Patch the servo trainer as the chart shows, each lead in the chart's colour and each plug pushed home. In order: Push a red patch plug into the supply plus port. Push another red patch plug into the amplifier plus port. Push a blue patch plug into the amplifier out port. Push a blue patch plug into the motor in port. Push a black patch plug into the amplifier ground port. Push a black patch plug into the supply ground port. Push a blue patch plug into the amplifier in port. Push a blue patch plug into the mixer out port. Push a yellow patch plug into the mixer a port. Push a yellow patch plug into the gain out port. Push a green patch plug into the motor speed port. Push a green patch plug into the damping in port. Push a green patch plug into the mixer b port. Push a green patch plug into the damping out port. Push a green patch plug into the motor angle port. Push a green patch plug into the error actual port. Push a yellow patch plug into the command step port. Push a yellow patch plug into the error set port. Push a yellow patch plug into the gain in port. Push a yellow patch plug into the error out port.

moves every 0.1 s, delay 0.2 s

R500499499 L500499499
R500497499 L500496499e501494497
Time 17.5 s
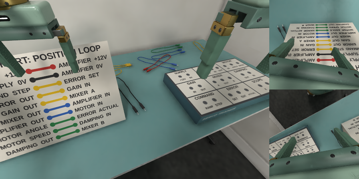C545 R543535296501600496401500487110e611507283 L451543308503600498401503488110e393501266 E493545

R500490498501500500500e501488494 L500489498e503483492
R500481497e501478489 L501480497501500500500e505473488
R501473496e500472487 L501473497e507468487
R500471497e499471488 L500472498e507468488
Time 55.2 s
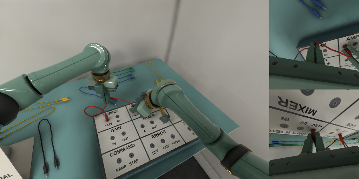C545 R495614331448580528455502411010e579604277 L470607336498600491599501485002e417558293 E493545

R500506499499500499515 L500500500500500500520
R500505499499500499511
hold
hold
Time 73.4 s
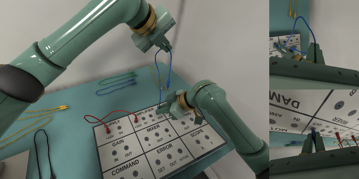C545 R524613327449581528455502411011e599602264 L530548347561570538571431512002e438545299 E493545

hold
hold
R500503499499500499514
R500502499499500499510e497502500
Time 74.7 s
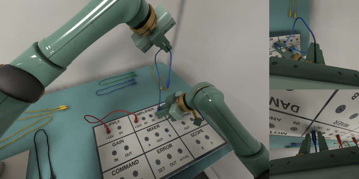C545 R526611326450582527455502411021e600602263 L531548347561570538571431512002e438545299 E493545

R520454491e527470513
R516446494e524465520
R512442497e521460525
R514444502e519459524
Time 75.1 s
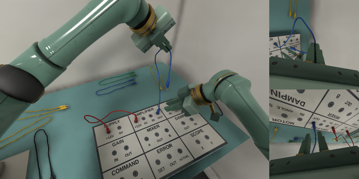C545 R533595323450582527454502411021e611590268 L530548347561570538571431512002e438545299 E493545

R518449508500499501500
R521455514
R520463516
R508476515
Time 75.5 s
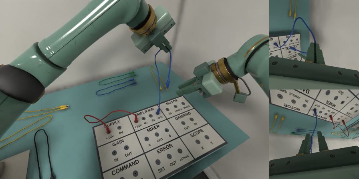C545 R540573326449582527455502411021e618574277 L530548347561570538571431512002e438545299 E493545

R495486512
R492494507
hold
hold
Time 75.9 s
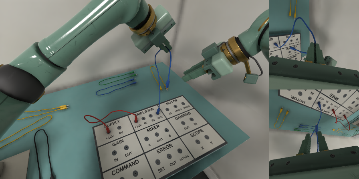C545 R541566331449582527455501411021e617568282 L530548347561570538571431512002e438545299 E493545

hold
R492511500498500500519e492510503
R483522502496500500500
R477527504495500499500
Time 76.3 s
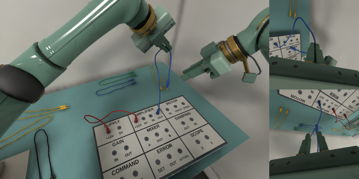C545 R540568332449582526455501411029e615570282 L530548347561570538571431512002e438545299 E493545

R477524504495500499500
R482517505
R487510505499500500500
hold
